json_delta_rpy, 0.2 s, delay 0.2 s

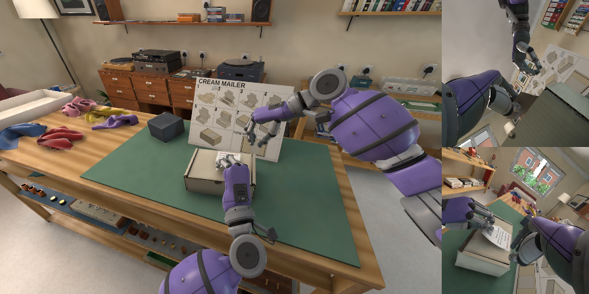R 588 -108 994, 6 17 -98, 34 92 18, 8, tips 15 35 124, 21 58 125, 4 58 125, -12 59 122. L 526 -19 955, 89 33 -32, -39 15 -91, 0, tips 14 -42 124, 21 -52 125, 5 -53 124, -12 -46 121. Base. Head 0 38. Camera 182 -1 1292, 79 0 -62, 0 -100 0

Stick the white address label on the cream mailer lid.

{"right": {"position": {"x": 5.0, "y": 22.6, "z": -19.3}, "rotation": {"roll": -0.1, "pitch": 0.2, "yaw": -0.4}}, "left": {"position": {"x": -1.9, "y": -1.5, "z": -0.4}}}
